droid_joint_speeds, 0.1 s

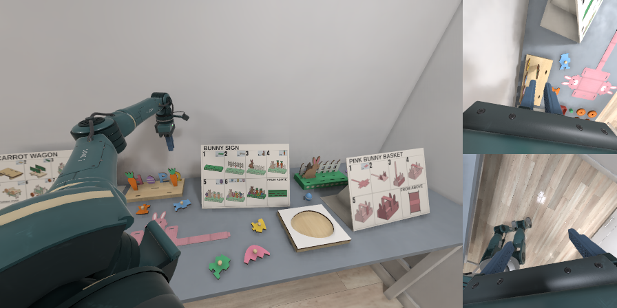R joints 26 127 -4 117 131 -95 19, 274 -395 418, 0 0 -100, 0 -100 0, 110. L joints 107 75 -102 45 -90 96 -70, 392 693 260, -1 0 -100, -64 -77 0, 18. Torso joints 437. Base. Head 41 30. Camera 97 60 590, 65 57 -50, 66 -75 0

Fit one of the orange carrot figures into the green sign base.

[-0.01, 0.00, 0.00, 0.00, 0.00, 0.00, 0.00, 0.00, -0.54, 0.12, -0.05, 0.00, 0.30, -0.50, -0.11, 0.84, 0.000, 0.000, 0.000, 0.00, 0.00, 0.00]
